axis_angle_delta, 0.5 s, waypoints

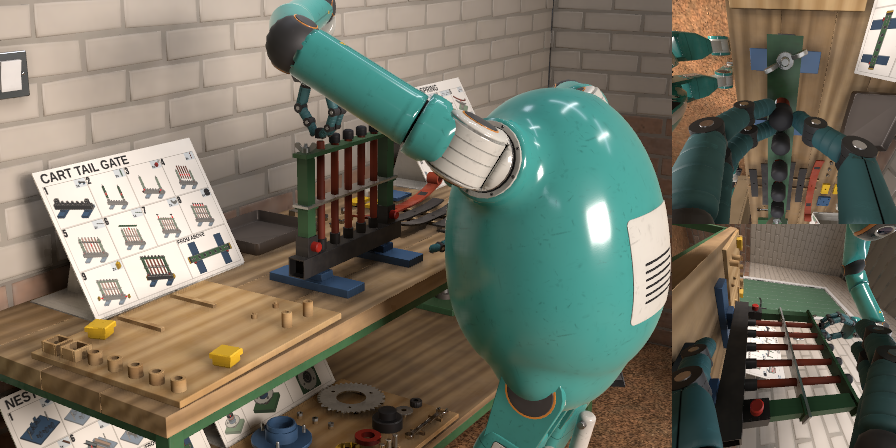R 287 -174 963, 23 95 21, -23 -16 96, 126, tips 0 -75 146, 12 74 147, -12 74 147. L 438 68 1173, -1 -1 -100, 100 2 -1, 12, tips 0 15 145, 12 -16 146, -12 -14 146. Base. Camera -721 1568 1523, 58 -77 -28, -80 -60 -1

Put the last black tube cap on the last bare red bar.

right thumb: 0.0 0.0 0.0; index: 0.0 0.0 0.0; middle: 0.0 0.0 0.0
left position: 0.0 0.0 -0.3; gripper: 0.0; thumb: 0.0 -1.5 -0.6; index: 0.0 1.4 -0.5; middle: 0.0 1.1 -0.5
